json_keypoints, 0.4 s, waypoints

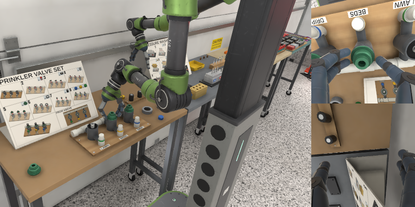R 643 -224 171, 0 0 -100, 100 0 0, 126, tips 0 -75 146, 12 74 147, -12 74 147. L 380 213 96, -2 -4 -100, 26 97 -4, 48, tips 0 33 145, 12 -32 147, -12 -32 147. Camera -433 893 792, 55 -67 -50, -73 -67 11
{"right": {"points": [643.2, -223.9, 291.2, 569.9, -223.9, 171.4, 716.0, -223.9, 171.0], "thumb": [0.0, -74.8, 145.6], "index": [11.5, 73.6, 146.7], "middle": [-11.5, 73.6, 146.7]}, "left": {"points": [381.8, 218.2, 215.6, 388.4, 246.4, 94.2, 370.8, 180.5, 97.2], "thumb": [0.0, 33.2, 145.4], "index": [11.5, -32.0, 146.6], "middle": [-11.5, -32.5, 146.6]}}

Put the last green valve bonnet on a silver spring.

{"right": {"points": [643.1, -223.8, 291.2, 569.9, -223.8, 171.3, 716.0, -223.8, 171.1]}, "left": {"points": [382.5, 220.9, 254.2, 389.1, 249.1, 132.9, 371.5, 183.2, 135.8], "thumb": [0.0, 33.3, 145.4], "index": [11.5, -32.1, 146.5]}}
